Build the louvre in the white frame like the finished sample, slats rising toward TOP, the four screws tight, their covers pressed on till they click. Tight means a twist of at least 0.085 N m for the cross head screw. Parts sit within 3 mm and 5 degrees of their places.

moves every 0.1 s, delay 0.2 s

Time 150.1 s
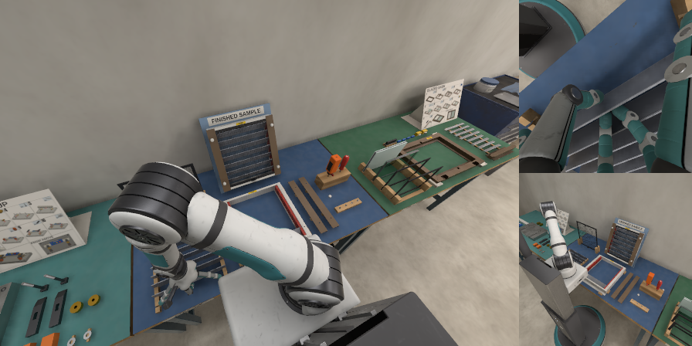C550 R429716296500600500461500592019t500483646i613463629m510514647r490514647l388464629e463557291

Rt500504500m497496500r503495500
Rt500504501m497495500
Rt500504500m497495499r504495499
Rt500505500m497495499r504495499
Rt500506500m496495500r504495500
Rt500505500m496496500r504495502
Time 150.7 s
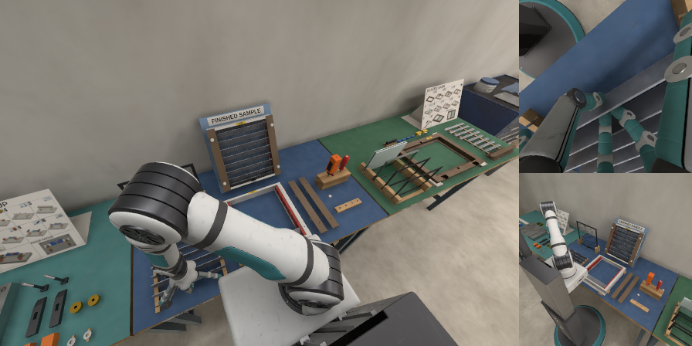C550 R429716296500600500461500592009t500487647i613463629m507510647r493510647l388464629e463557291

Rm495494502r502499500
Rt500508495i499500501m494493495r506493494l501500502
Rt500515489i496501504m490488488r511487487l504501504
Rt500521484i493502506m486483481r514482483l506502505
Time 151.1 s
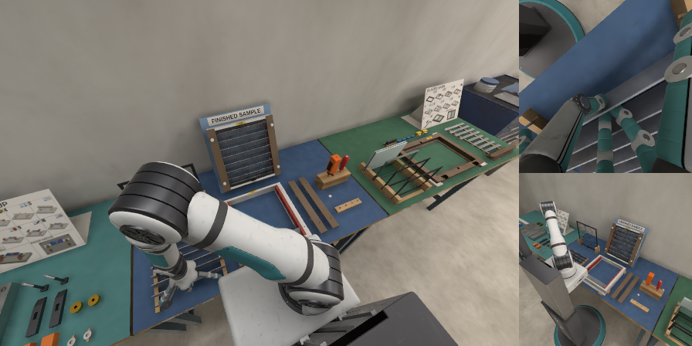C550 R429716296500600500461500592003t500491648i613463629m507508650r494507650l388464629e463557291

R501499500i493503506m487484484r513483485l507503506
Rt500519487i494502505r513482486l507502506
R501497500i494502505l504501503
R501494499i494502505
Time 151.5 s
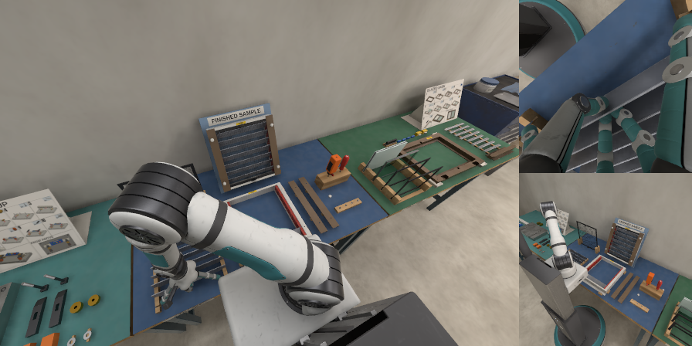C550 R429716296500600500461500592000t500494645i607465634m506507648r495507647l395466636e463558291

R501489499i494502504m487484486l502501501
R501485499i497501502r513482485l502501501
R501482500m487484487l503501502
R502479501i497501502l504501503
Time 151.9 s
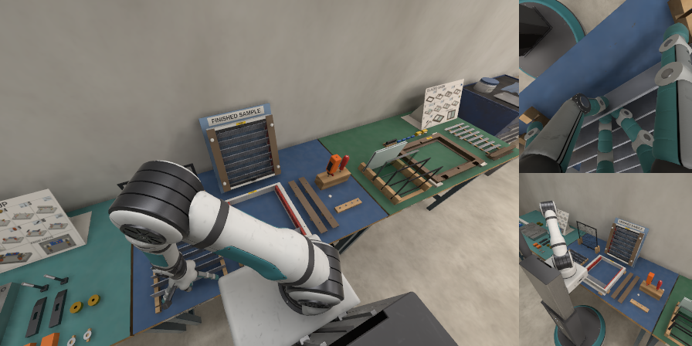C550 R429714296500600500461500592000t500494645i601467639m506507648r495507648l399467639e465556291

R505476504499500500500
R510475508498500499500l502501501
R518478515495500498500l498499498
R528484522492500496500
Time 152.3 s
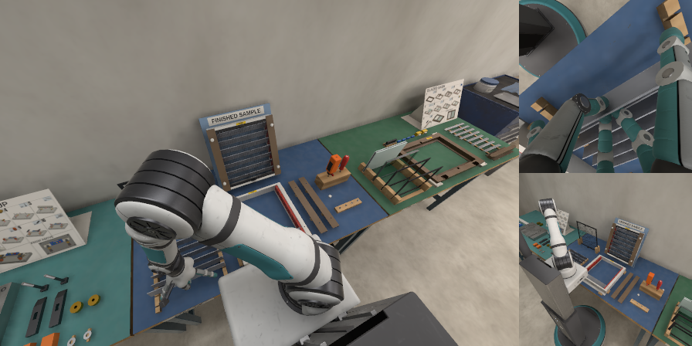C550 R430706297500600500461500592000t500494645i597468641m506507648r495507647l403468642e471550291

R535490528490500495500
R537494530488500495500
R538496532488500495500
R539497533488500494500m487485488r513481485
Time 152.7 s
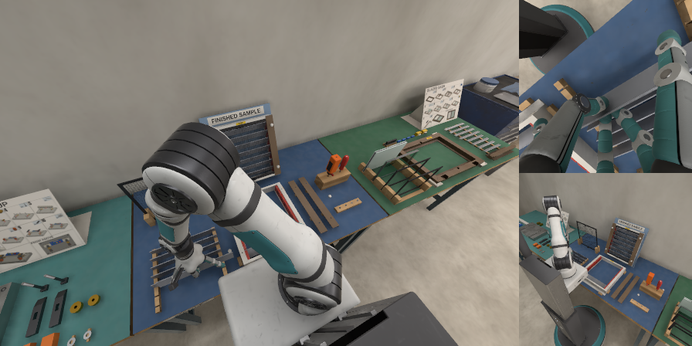C550 R440699305505599489461512591000t500494645i596469642m506507648r495507647l406469644e479544298

R540497533488499494500
R539498532489499495500
R538499530491500495500
R538501528493500495500
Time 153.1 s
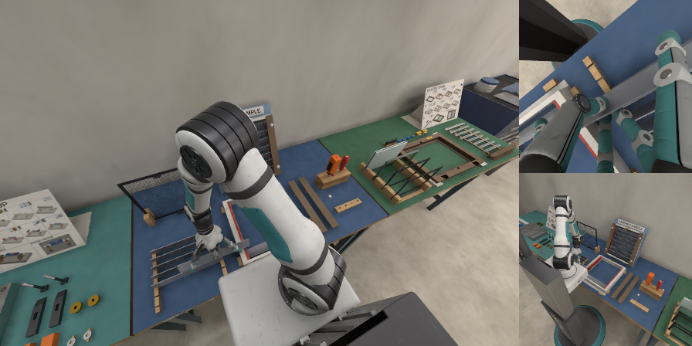C550 R457697319512595471463532587000t500494645i596469642m506507648r495507647l406469644e485545313

R537503527495499495500t501519487m488485488r514481484
R537505527496499496500
R536505527496499496500
R537505527496498496500
